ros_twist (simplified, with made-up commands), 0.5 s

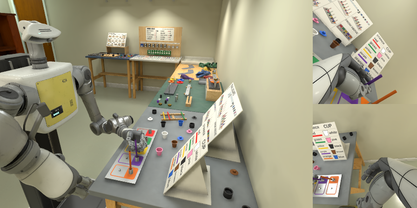R 477 -383 221, -27 64 -72, 84 -21 -50, 47, tips 13 19 134, 25 82 136, 7 82 135, -10 43 71. L 527 -63 75, 34 -94 -8, -94 -35 6, 7, tips 17 -39 134, 26 -61 136, 7 -63 135, -11 -45 66. Base. Camera 760 -677 579, -21 89 -40, 97 23 1

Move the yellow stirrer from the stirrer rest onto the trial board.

right_twist: {linear: {x: 0.000, y: 0.000, z: 0.000}, angular: {x: 0.00, y: 0.00, z: 0.00}}
right_gripper: {position: 0.047}
right_thumb: {thumb_x: 0.000, thumb_y: 0.000, thumb_z: 0.000}
right_index: {index_x: 0.000, index_y: 0.000, index_z: 0.000}
right_middle: {middle_x: 0.000, middle_y: 0.000, middle_z: 0.000}
right_ring: {ring_x: 0.000, ring_y: 0.000, ring_z: 0.000}
left_twist: {linear: {x: -0.010, y: 0.072, z: 0.020}, angular: {x: 0.13, y: 0.04, z: 0.00}}
left_gripper: {position: 0.016}
left_thumb: {thumb_x: -0.002, thumb_y: 0.009, thumb_z: 0.000}
left_index: {index_x: 0.000, index_y: -0.012, index_z: 0.000}
left_middle: {middle_x: 0.000, middle_y: -0.008, middle_z: 0.000}
left_ring: {ring_x: 0.000, ring_y: 0.002, ring_z: 0.007}
cmd_vel: {linear: {x: 0.000, y: 0.000}, angular: {z: 0.000}}
